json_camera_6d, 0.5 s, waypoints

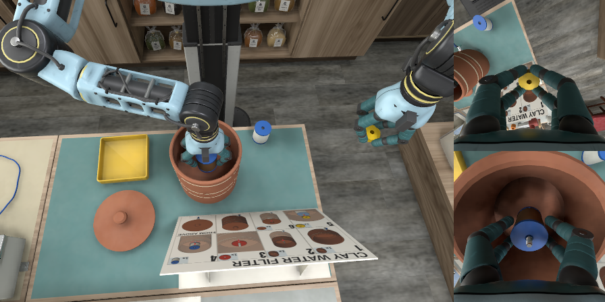R -51 12 671, -3 40 92, 100 -5 6, 46, tips 18 -31 131, 19 32 131, -19 31 131, -19 -31 131. L 291 -38 536, -3 40 92, 95 30 -10, 4, tips 20 8 129, 19 -12 130, -19 -13 130, -19 11 130. Base. Camera 818, 3 -40 -92
{"right": {"position": [-0.051, 0.012, 0.671], "rotation": [-0.067, -0.915, 0.397, 0.997, -0.049, 0.056], "gripper": 0.046, "thumb": [0.018, -0.031, 0.131], "index": [0.019, 0.032, 0.131], "middle": [-0.019, 0.031, 0.131], "ring": [-0.019, -0.031, 0.131]}, "left": {"position": [0.291, -0.038, 0.536], "rotation": [0.315, -0.866, 0.388, 0.948, 0.302, -0.098], "gripper": 0.004, "thumb": [0.020, 0.008, 0.129], "index": [0.019, -0.012, 0.130], "middle": [-0.019, -0.013, 0.130], "ring": [-0.019, 0.011, 0.130]}, "base": [0.000, 0.000, 0.000]}

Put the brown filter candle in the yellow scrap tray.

{"right": {"position": [-0.051, 0.012, 0.671], "rotation": [-0.067, -0.915, 0.397, 0.997, -0.050, 0.055], "gripper": 0.022, "thumb": [0.018, -0.015, 0.128], "index": [0.019, 0.010, 0.126], "middle": [-0.019, 0.009, 0.126], "ring": [-0.019, -0.009, 0.126]}, "left": {"position": [0.291, -0.038, 0.536], "rotation": [0.315, -0.866, 0.388, 0.948, 0.302, -0.098], "gripper": 0.000, "thumb": [0.019, 0.001, 0.126], "index": [0.019, 0.001, 0.124], "middle": [-0.019, 0.001, 0.124], "ring": [-0.019, -0.003, 0.124]}, "base": [0.000, 0.000, 0.000]}
